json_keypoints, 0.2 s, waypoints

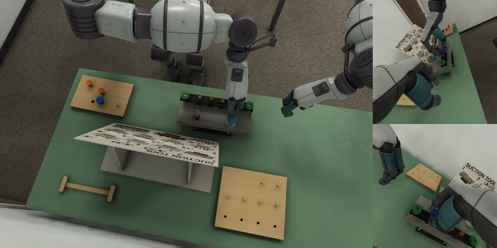R 626 337 943, -3 3 -100, 100 0 -3, 16, tips 22 37 153, 34 74 155, 9 74 153. L 629 541 958, 0 0 -100, -42 91 0, 29, tips 21 -33 153, 33 -82 155, 9 -83 154. Base. Camera 1054 271 1772, -35 -10 -93, -19 98 -3
{"right": {"points": [630.0, 332.7, 1062.5, 608.0, 336.6, 943.2, 644.4, 336.8, 942.1], "thumb": [22.3, 37.3, 152.9], "index": [34.2, 74.0, 154.7], "middle": [8.6, 74.2, 153.5]}, "left": {"points": [628.8, 540.6, 1077.6, 618.8, 563.4, 957.6, 639.3, 518.9, 957.5], "thumb": [21.4, -33.4, 152.9], "index": [33.4, -82.5, 154.9], "middle": [8.8, -83.0, 154.2]}, "base": [0.0, 0.0, 0.000]}

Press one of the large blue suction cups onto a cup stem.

{"right": {"points": [632.1, 333.4, 1051.4, 616.6, 336.5, 932.0, 638.0, 336.6, 931.1], "thumb": [24.3, 64.2, 143.9], "index": [31.2, 60.8, 149.6], "middle": [8.5, 62.1, 148.4]}, "left": {"points": [630.9, 541.8, 1075.8, 620.8, 564.3, 955.8, 641.2, 520.0, 955.7], "thumb": [21.6, -33.4, 152.9]}, "base": [0.0, 0.1, 0.000]}
